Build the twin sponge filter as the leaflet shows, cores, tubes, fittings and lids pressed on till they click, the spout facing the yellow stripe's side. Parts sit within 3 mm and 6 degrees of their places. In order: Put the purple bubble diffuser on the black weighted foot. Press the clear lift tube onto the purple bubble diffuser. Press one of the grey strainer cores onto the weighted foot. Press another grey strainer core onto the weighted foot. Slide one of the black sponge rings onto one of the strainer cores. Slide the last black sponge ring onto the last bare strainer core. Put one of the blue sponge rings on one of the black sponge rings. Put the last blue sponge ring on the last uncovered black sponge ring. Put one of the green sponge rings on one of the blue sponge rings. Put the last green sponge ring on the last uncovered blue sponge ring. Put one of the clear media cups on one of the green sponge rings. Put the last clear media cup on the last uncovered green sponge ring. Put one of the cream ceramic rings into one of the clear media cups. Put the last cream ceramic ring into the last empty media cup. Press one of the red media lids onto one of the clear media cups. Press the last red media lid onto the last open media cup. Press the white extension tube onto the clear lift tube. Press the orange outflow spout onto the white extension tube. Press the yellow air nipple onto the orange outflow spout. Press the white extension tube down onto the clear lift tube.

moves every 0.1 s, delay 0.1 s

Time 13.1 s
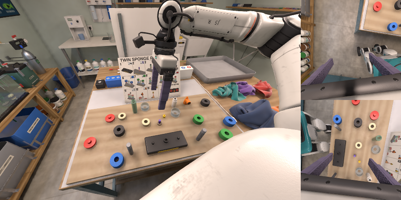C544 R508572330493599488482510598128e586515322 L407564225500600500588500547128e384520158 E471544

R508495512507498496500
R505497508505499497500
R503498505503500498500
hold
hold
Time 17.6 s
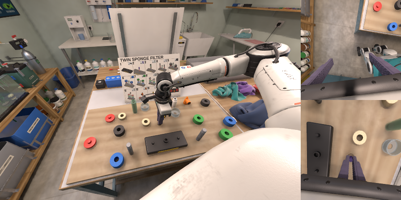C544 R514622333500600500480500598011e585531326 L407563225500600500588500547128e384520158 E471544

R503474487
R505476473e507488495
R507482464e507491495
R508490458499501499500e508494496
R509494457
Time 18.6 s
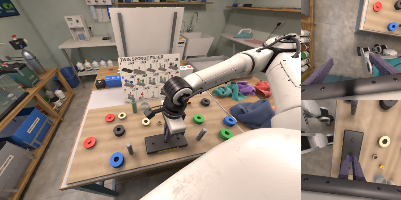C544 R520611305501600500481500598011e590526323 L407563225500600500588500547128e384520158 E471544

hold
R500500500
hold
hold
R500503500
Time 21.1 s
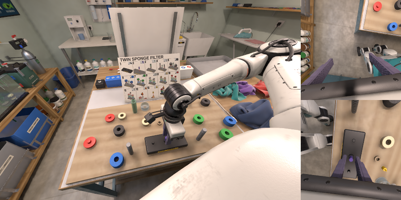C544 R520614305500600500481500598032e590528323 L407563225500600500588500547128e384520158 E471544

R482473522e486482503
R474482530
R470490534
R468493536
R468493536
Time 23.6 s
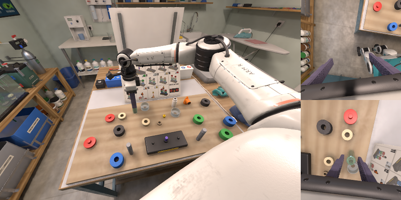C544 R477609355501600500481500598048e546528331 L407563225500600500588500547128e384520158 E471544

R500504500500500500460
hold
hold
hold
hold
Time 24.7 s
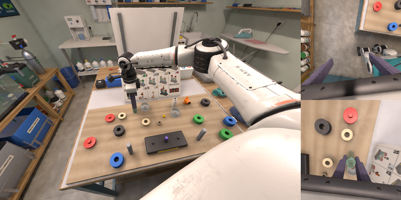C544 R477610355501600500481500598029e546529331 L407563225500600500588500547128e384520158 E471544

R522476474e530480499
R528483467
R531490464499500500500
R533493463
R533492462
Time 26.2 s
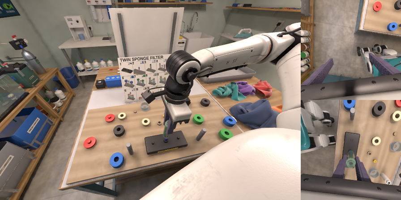C544 R519595305500600501481499598029e592520321 L407563225500600500588500547128e384520158 E471544

hold
hold
hold
R500503500
R500506500
R500510500
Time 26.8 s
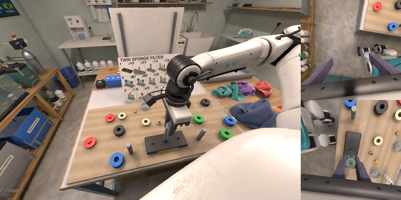C544 R519596305500600500481500598029e592520321 L407563225500600500588500547128e384520158 E471544

R500512500
R500513500
R500512500
R500509500
R500506500
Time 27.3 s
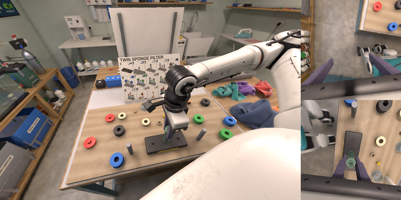C544 R519602305500600500481500598029e592523322 L407563225500600500588500547128e384520158 E471544

R500506500
R500506500
R500504500
hold
hold
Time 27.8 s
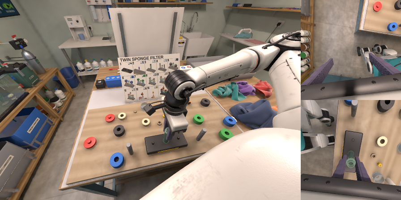C544 R519606305500600500481500598029e591525322 L407563225500600500588500547128e384520158 E471544

hold
R500504500
R500507500
R500507500
R500507500500500500519
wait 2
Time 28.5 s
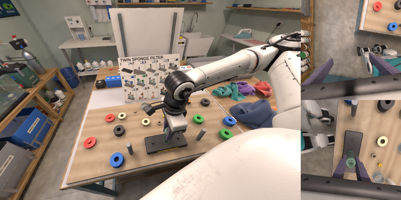C544 R519606305500600500481500598029e591525323 L407563225500600500588500547128e384520159 E471544

hold
hold
hold
hold
hold
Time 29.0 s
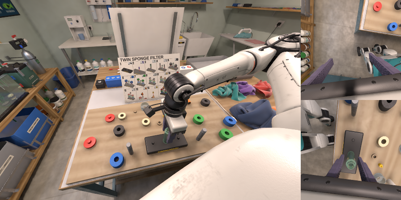C544 R519608305501600500481500598048e591526323 L407563225500600500588500547128e384520158 E471544

R500484501e502489497
R500468500500500500490
R497457499
R492456497500500500500
R475475492
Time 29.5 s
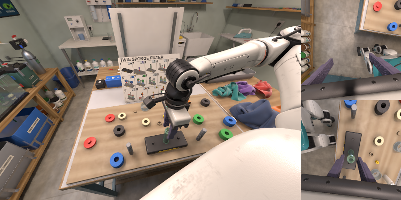C544 R519598305500600500481500598046e592520321 L407563225500600500588500547128e384520158 E471544

R457498487e446482517
R449510484
R449513484
R449514484
R451514484
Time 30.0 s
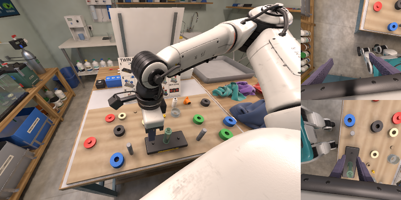C544 R498593298501600500481500598038e565512327 L407563225500600500588500547128e384520158 E471544

R459511487e454501498
R470508490
R484505495
hold
hold
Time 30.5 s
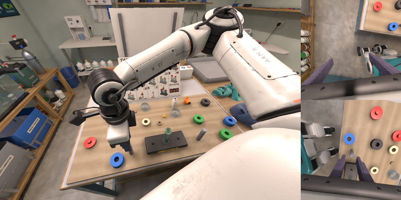C544 R479598292501600500481500598038e542513327 L407564225500600500588500547128e384520158 E471544

hold
R500510502
R499520503
R499527502
R500529501
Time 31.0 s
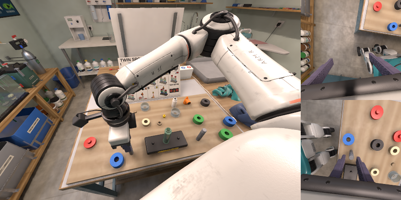C544 R479601293500600500481500598038e542516328 L407563225500600500588500547128e384520158 E471544

R500525501
R500518501500500501462
R500510500
hold
R500501500
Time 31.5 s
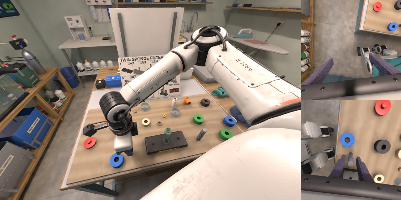C544 R478614293500600500481500598038e540522329 L407563225500600500588500547128e384520158 E471544

hold
hold
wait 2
R501485500
R505471502
R520471507
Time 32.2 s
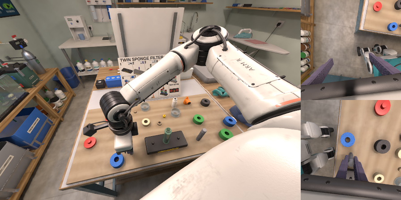C544 R479611293500600500481500598018e541521329 L407563225500600500588500547128e384520158 E471544

R537478512e545486501
R547484516e556490499
R548491516
R536502512
R522511508
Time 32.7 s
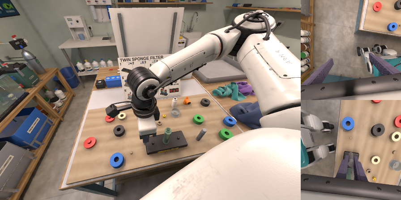C544 R498600300498600500481500598018e566516328 L407563225500600500588500547128e384520158 E471544

R510510504
hold
hold
hold
R500503500
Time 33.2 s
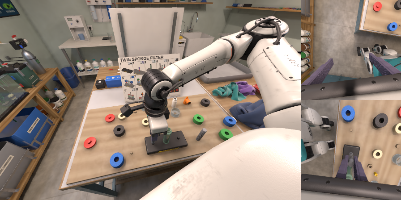C544 R504603302500600500481500598018e572518328 L407563225500600500588500547128e384520158 E471544

R500505500
R500506500
R500506500
R500506500
R500505500
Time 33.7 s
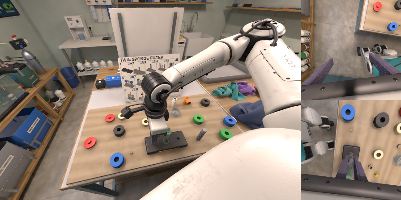C544 R504606302500600500481500598018e572519328 L407563225500600500588500547128e384520158 E471544

R500503500
hold
hold
R499504500
R500508500
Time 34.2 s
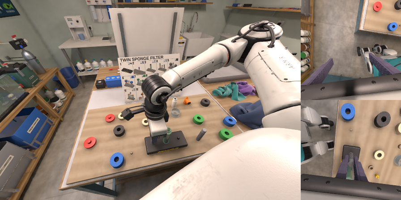C544 R504607302500600500481500598018e572520328 L407563225500600500588500547128e384520158 E471544

R500506500
R500506500500500500520
hold
hold
hold
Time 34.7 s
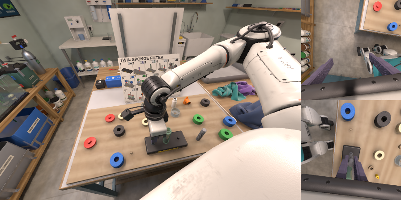C544 R504608302500600500481500598018e571521329 L407564225500600500588500547128e384520159 E471544

hold
hold
hold
hold
hold
R500490500
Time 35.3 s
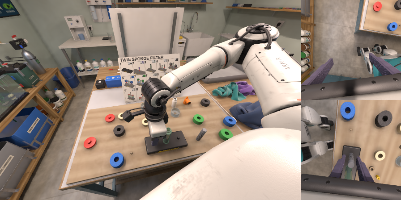C544 R504609302500600500481500598038e571521329 L407563225500600500588500547128e384520158 E471544

R500478500
R500468499e505480494
R502463500e507478492
R510466502e515487491
R519474503
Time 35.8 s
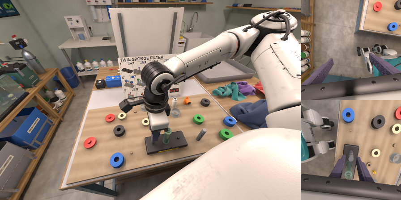C544 R504596302499600500481500598038e574514326 L407563225500600500588500547128e384520158 E471544

R522486504
R519496503
R510500502
R503501501
hold
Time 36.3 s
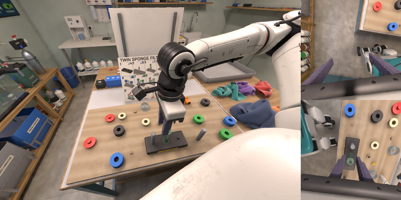C544 R513589303499600500481500598038e586514322 L407563225500600500588500547128e384520158 E471544

hold
hold
R500500502500501500500 B498500502
R500500504 L500500498 B495500505
R499500506500501500500 L500500496500499500500 B492500509
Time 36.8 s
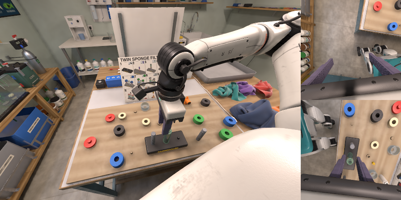C544 R513589304500600500481500598038e586514322 L407563225500600500588500547128e384520158 E471544

R499500508 L500500495500498500500 B489500512
R499500510500501500500 L499500495 B487500514
R500499511500502500500 L499500495500499500500 B487500516
R501500511501503500500 L500500496 B487500516
R502500511501503500500 Le501499497 B487500515
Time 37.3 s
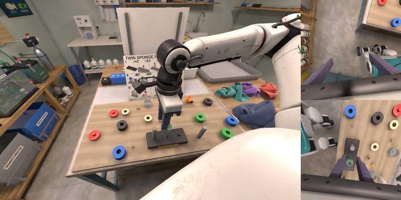C544 R513589309500600500484500599038e587515322 L407563223500600500587500549128e380529162 E471544

R504500510500503500500 Le508485488 B488500513
R505500507 L501500501 B491499511
R505500505500502500500 L500500504 B494499508
R504501504500502500500 L499500505500501500500 B497500504
R504500501500502500500 L500500505500502500500
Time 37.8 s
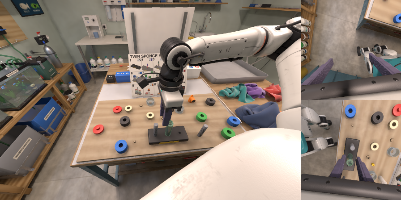C544 R515589313500600500489500599038e590517321 L407563224500600500587500549128e382525159 E471544

R504500499 L500500505
R503500500500501500500 L500500504500501500500
R502500500
L500500501
hold
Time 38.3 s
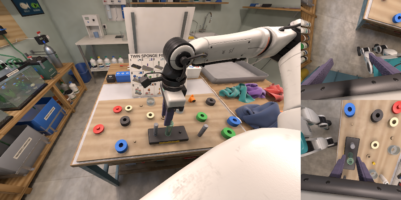C544 R517589313500600500491500600038e592517320 L407563225500600500588500547128e384520158 E471544

hold
R515502501
R531504501
R544506501
R550508502
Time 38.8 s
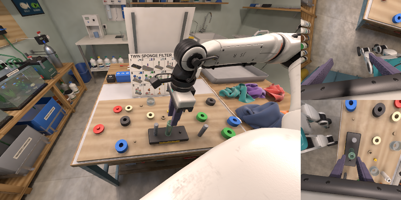C544 R524590313499600500491500600038e599520316 L407563226500600500588500547128e384519158 E471544

R552510502
R553510502
R554510502
R552510502
R542508501500500498500e516525460
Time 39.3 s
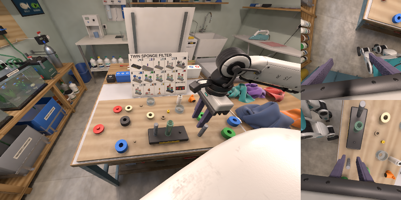C544 R555596314498600500491500600038e624538291 L407563226500600500588500547128e384519158 E471544

R531506501
R516503502
R506501501
hold
hold
hold
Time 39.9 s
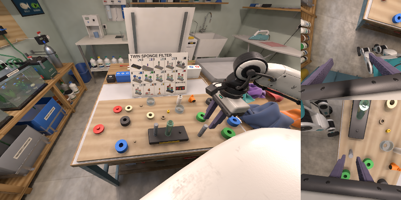C544 R566598315500600500491500600038e629546277 L407563225500600500588500547128e384519158 E471544

hold
R499510500
R499520499
R499527499
R500529500
R500525500
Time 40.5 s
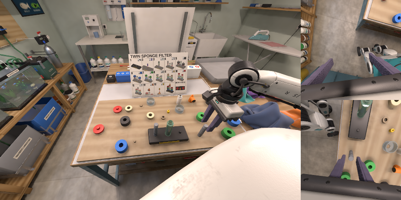C544 R566606315500600500491500600038e629545276 L407563225500600500588500547128e384519158 E471544

R500517500500500500462
R500509500
R500504500
R500501500
hold
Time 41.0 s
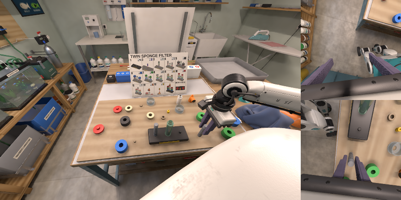C544 R566614315501600500491501600028e630544276 L407563225500600500588500547128e384519158 E471544

hold
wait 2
R499485500e501505499
R495471500
R478471501500500500500
R460478502
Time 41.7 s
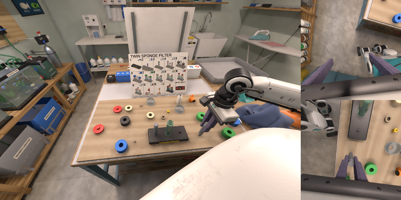C544 R565607315500600500491500600018e629545276 L407563225500600500588500547128e384519158 E471544

R450484502
R450491502
R463502501
R477511501
R489510500
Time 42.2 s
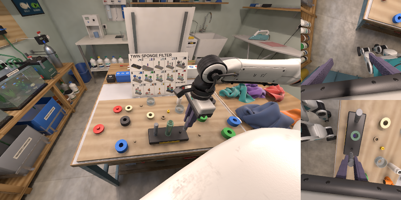C544 R543600316502600500491500600018e615531304 L407563225500600500588500547128e384519158 E471544

hold
hold
hold
hold
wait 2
R500500501
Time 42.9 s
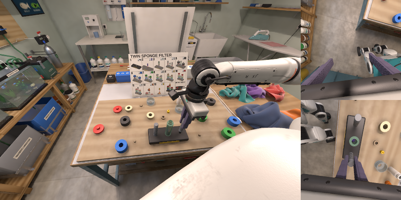C544 R539603316500600500491500600018e613531306 L407563225500600500588500547128e384519158 E471544

hold
hold
hold
R500503500
R500505500
R500506500
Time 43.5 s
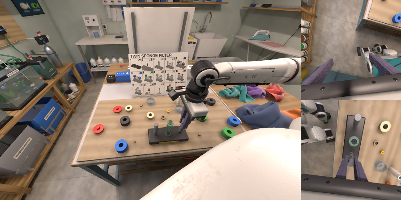C544 R539604316500600500491500600018e613531306 L407563225500600500588500547128e384519158 E471544

R500505500
R500506500
R500506500
R500504500
hold
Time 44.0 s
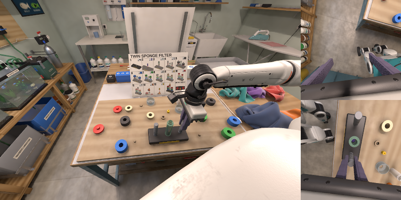C544 R539607316500600500491500600018e613532306 L407563225500600500588500547128e384519158 E471544

hold
R500504500
R500507500
R500507500
R500506500500500501520e502498498
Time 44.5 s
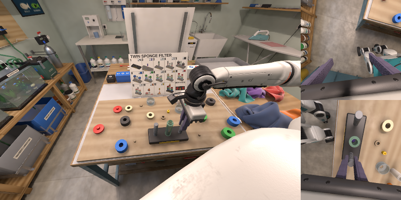C544 R539608316501600500491500600018e613532307 L407563226500600500588500547128e384519158 E471544

hold
R500507500
hold
hold
hold
hold
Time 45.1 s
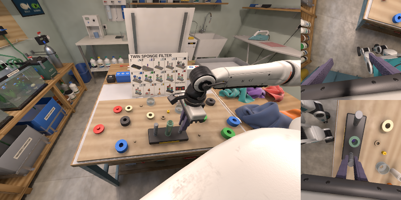C544 R539608316500600500491500600018e613531307 L407564226500600500588500547128e384520158 E471544

hold
hold
hold
hold
R500486501
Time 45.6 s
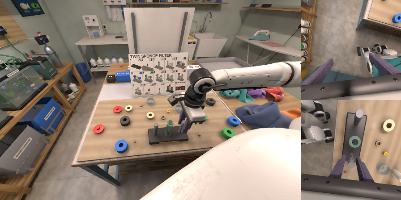C544 R539610316500600500491500600038e613532306 L407563226500600500588500547128e384520158 E471544

R500471500500500500536
R499461500
R494458501
R479469506
R463485510e463474529
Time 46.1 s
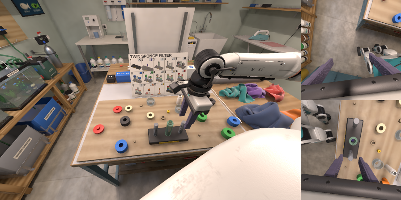C544 R538594316499600500491500600066e613529306 L407564225500600500588500547128e384520158 E471544

R454497512
R452502512
R452505511
R451507512
R451509513
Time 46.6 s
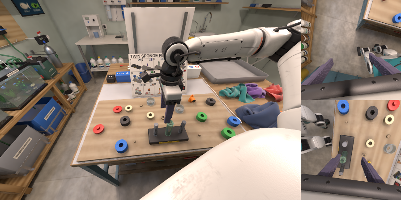C544 R514591322501600500491500600074e589517322 L407563225500600500588500547128e384519158 E471544

R453512513e453497513
R455517512
R457523511
R458527511
R459528511
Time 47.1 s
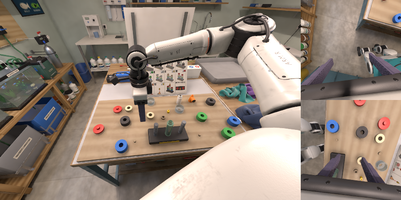C544 R489599329501600499491501600074e562517329 L407563225500600500588500547128e384519158 E471544

R459527511
R461526511
R468521509
R478515506
R489509504
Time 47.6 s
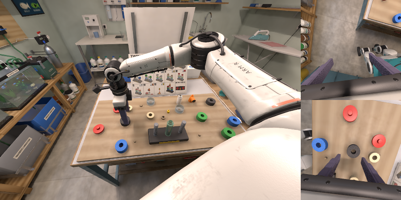C544 R468613334501600499491501600074e540526329 L407563225500600500588500547128e384519158 E471544

R497503502
hold
R500500500
R499502500
R499512501
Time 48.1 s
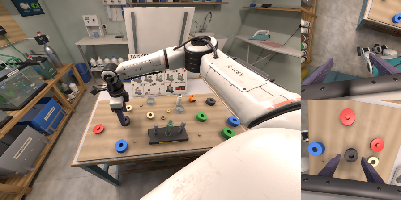C544 R465615335500600500491500600074e537528329 L407563225500600500588500547128e384519158 E471544

R499521501
R500523501
R500519500500500500460
R500511500500500500460
R500505500500500500460
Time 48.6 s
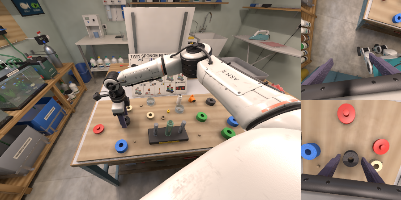C544 R464624336500600500491500600074e536533329 L407563225500600500588500547128e384519158 E471544

hold
hold
R500500500500500500460
R500500500500500500490
R500500500500500500490
R500500500500500500490
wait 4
R501487500
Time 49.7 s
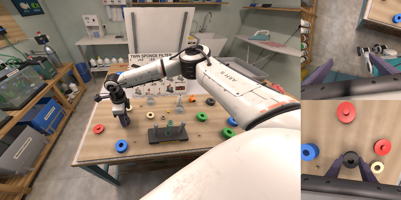C544 R464625336500600500491500600053e535534329 L407563225500600500588500547128e384519158 E471544

R504473498e508482501
R515467492e517475502
R526468486e528477503
R533469483e534478502
R536471482e535480500
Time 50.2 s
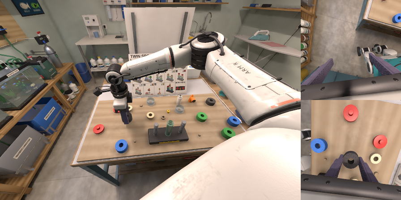C544 R469614333500600501491499600053e543525330 L407563225500600500588500547128e384519158 E471544

R536472481e537485499
R536472481e537487497
R537473481e536485494
R538475480
R539479479
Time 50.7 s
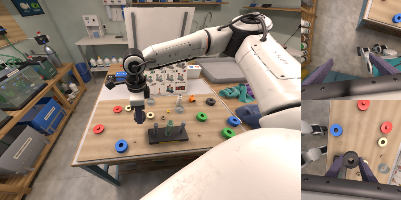C544 R490596322499600501491499600053e564515328 L407563225500600500588500547128e384520158 E471544

R538486480
R528499486
R516510492
R507510496
hold
